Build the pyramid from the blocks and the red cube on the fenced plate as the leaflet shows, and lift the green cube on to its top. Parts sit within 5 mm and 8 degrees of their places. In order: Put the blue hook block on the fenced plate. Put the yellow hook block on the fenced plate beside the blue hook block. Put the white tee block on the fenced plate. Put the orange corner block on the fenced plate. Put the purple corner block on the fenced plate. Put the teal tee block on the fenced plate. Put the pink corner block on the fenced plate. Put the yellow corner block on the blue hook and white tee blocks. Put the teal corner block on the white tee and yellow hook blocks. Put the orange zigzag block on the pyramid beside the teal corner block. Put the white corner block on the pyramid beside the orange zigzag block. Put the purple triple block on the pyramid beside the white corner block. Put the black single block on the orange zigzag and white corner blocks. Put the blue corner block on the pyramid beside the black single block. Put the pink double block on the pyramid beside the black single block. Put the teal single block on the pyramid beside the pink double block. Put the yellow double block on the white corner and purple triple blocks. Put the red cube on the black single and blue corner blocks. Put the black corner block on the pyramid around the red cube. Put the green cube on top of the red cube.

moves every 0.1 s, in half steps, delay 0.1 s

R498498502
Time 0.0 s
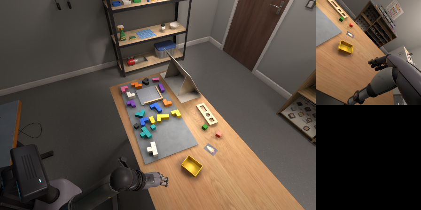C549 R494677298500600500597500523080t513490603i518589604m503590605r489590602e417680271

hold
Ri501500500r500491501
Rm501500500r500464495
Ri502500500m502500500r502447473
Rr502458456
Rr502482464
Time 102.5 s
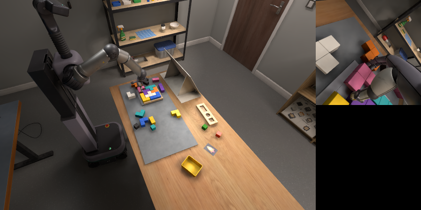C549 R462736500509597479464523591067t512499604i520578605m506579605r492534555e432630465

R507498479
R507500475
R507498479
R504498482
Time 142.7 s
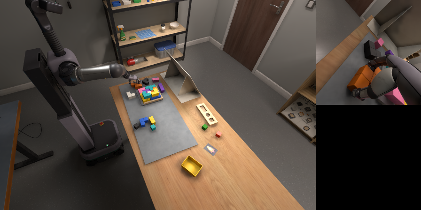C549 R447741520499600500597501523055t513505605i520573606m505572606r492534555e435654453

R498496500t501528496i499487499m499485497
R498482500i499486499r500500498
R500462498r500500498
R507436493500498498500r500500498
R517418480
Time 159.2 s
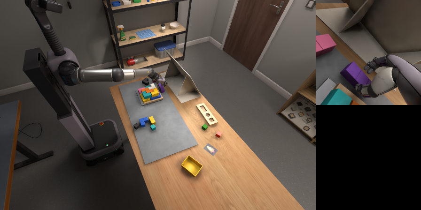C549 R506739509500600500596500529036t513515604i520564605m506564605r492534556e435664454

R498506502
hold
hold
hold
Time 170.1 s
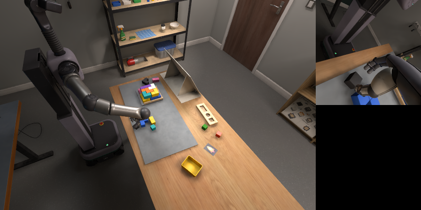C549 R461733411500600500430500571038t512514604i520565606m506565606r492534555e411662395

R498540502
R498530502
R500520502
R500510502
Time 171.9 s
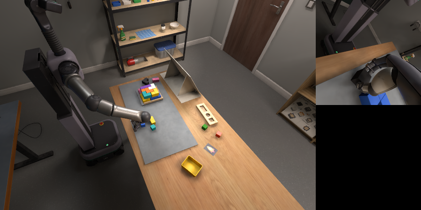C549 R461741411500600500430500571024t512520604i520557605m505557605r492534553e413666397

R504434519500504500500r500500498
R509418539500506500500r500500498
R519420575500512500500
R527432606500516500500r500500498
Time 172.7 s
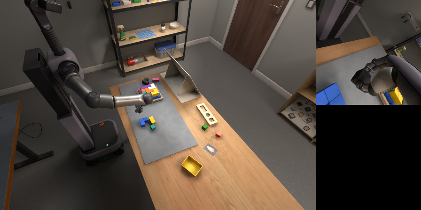C549 R467721435500600500440500580023t512520604i520557606m506557605r492534549e414660398

R536470642500522500500e546496552
R536476644500522500500e547498560
R538484644500522500500t504527490r500501499e549498571
R538490642502522500500e548500579
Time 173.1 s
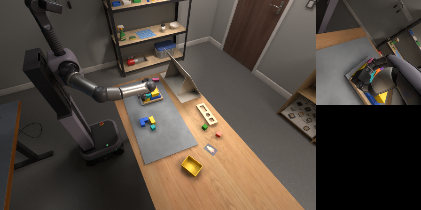C549 R474717459500600500450500587023t512520604i520557606m506557605r492535547e422659407

R535496636502520500500e544502580
R532500625502518498500e538502580
R525502602500516498500e529504568
R519502575500512498500
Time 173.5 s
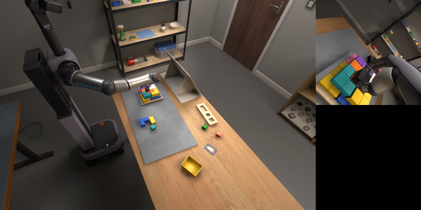C549 R479716479499600500459499591023t513520604i520557606m506557605r492536546e430659421

R508502543
hold
R499498506
hold
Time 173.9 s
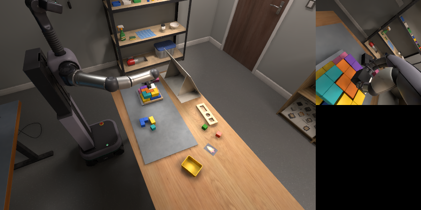C549 R482717489500600500464500593023t513520604i520557606m506557605r492536546e432660428

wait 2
R498506502
R496514501498500502500
R496524501
R498528500
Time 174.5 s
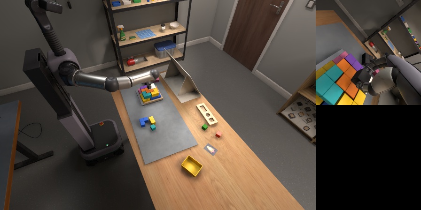C549 R481718489499600500464500593023t513520604i520557606m506557605r492536546e432660429

R498526500
R498520500
R496512501
R498506502
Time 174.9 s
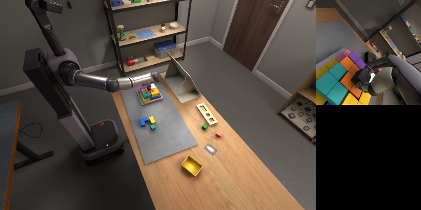C549 R482723489499600500464500593023t513520604i520557606m506557605r492536546e433662430

hold
hold
hold
Rt502521494i499489497m499490497
Rt500507498i500496499m499496499
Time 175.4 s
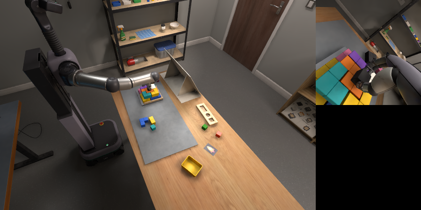C549 R482723489499600500464500593023t513520604i520557606m506557605r492536546e433662430

Rt500499500i500501500m500501500
Rt500498500i499502500m500502500
Rt500498500i499503500m501503500
Rt500497500i500504500m500504500
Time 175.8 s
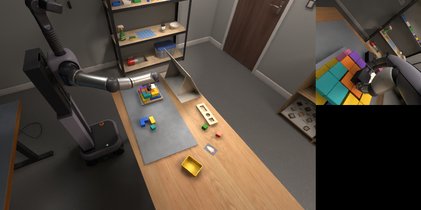C549 R482723489499600500464500593028t513518605i520558606m506558606r492536546e433662430

Rt500490500i500511500m500511500r500499504
Rt500483500i500518500m499518500r500499505
Rt500484499i500517499m499517499r500500505
Rt500490499r500499505
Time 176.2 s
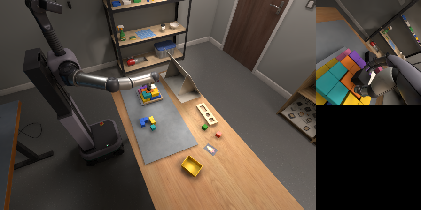C549 R482723489499600500464500593049t513509605i520570606m506570606r492535550e433662430

hold
Rt500498500i500501500m500501500r500499503
R498496502
R496480499
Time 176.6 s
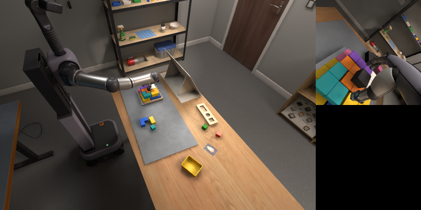C549 R482723489499600500464500593069t513499604i520580605m505580605r492534555e433662430

R497462494
R492454467
R488458434500502498500
R483474395
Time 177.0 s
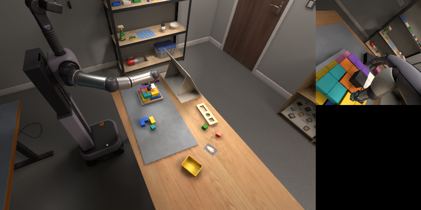C549 R481718486499600499464500593069t513498604i520580605m505580605r492534555e432660428

R480490372500504500500
R478504360500504500500e453506409
R478514360500504500500e450510417
R478520360500504500500e451512429
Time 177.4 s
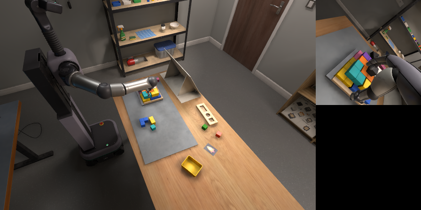C549 R479716465500600500466500594069t513498604i520580605m505580605r492534555e426658414

R480528362e455512442
R480534362500504500500
R481540364
R480542372
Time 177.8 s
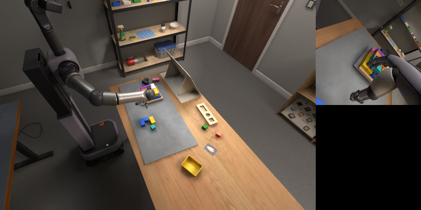C549 R476721444500600500468500595069t513498604i520580605m505580605r492534555e418660402

R482542387498502500500
R486536409498502500500
R488528434
R493516463500502500500
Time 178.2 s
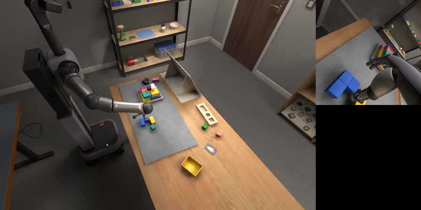C549 R473728423500600500470500595069t513498604i520580605m505580605r492534555e413662397

R496508483
hold
hold
hold
R500510502
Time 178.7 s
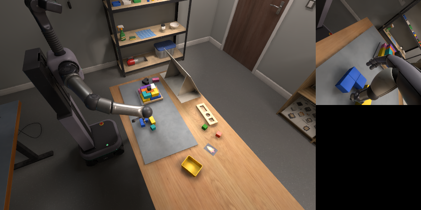C549 R473730419500600500470500596069t513498604i520580605m505580605r492534555e413663397

R502524502498498500500
R500538502
R500542502
R498540502
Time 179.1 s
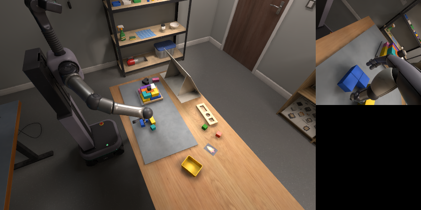C549 R473735419500600500470500595069t513498604i520580605m505580605r492534555e414664398

R498534502
R498524502
R498516502
R500508502
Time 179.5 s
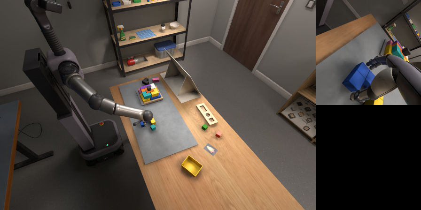C549 R473740419500600500470500595069t513498604i520580605m505580605r492534555e416666400

hold
hold
hold
Rt500506500i500496500m500496500
Rt500514500i500488500m500488500
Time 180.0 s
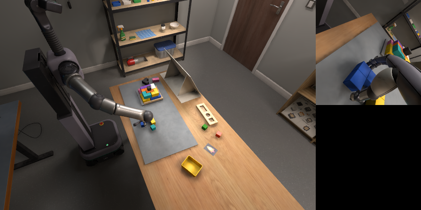C549 R473741419500600500470500595069t513498604i520580605m505580605r492534555e416667401

Rt500514500i500488500m500488500
Rt500503500i500488500m500488500
Rt501511500i499497500m500497499r500500499
Rt501523498i499494500m500494499r500500498
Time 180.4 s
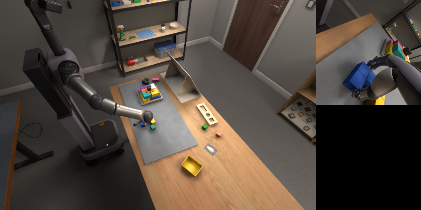C549 R473741419500600500470500595055t512502604i520570606m505571606r492534555e416667401

R498494502t502534495i499491499m500492498r500500497
R498478502t502530495i499488499m500488498
R498458504500502500500t502529495i499485499m499485497r500500498
R500434512500512500500i499484499r500500498
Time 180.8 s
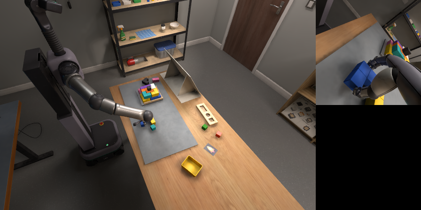C549 R473740419500600499470501595054t513507604i520574605m506574605r492534553e416666401

R503422523500528500500r500500498
R507430539500548500500
R509446552502566500500i499485499r500500498
R512462560502578500500
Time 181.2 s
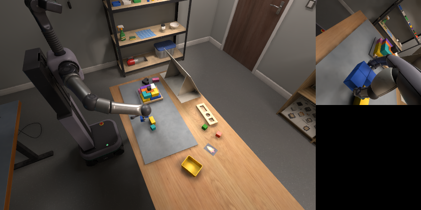C549 R474728423500600499487501599054t513507605i520573605m505573605r492534550e411662395

R514468564502582500500
R514470564500584500500r500501498
R514472566500584500500
R514472566500584498500
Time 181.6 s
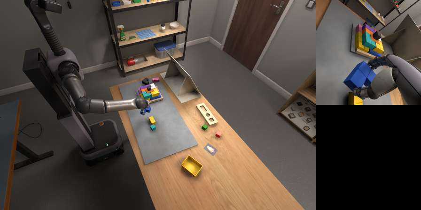C549 R476723433499600499534501594054t513507605i520573605m505573605r492535548e404661390

R514474566502582498500
R514474566502582498500r499501499
R514476566502582498500
R514478566502584498500
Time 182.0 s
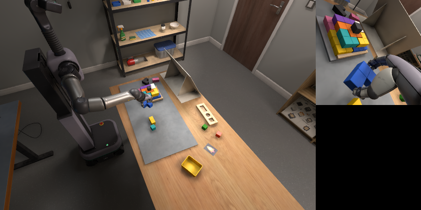C549 R478720443499600499569501572054t513507605i520573605m505573605r492535547e402660388

R514480566500584498500
R516480567500586498500
R516482565500586498500
R516482565500584498500e571500562
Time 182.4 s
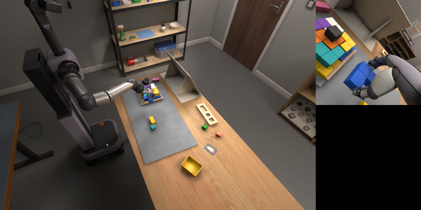C549 R481716455499600499597501526054t513507605i520573605m505573605r491536546e408658393

R516484565500584498500e573504574
R514486564500584498500
R514486564500584498500
R514486566500584498500
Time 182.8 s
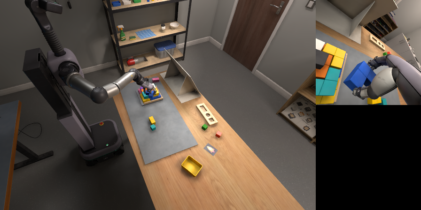C549 R484714465499600500597500477054t513507605i520573605m505573605r491536546e420658405

R514486566500584498500
R514488566500582498500e553504620
R514492564500582498500e543512622
R512496560500578500500
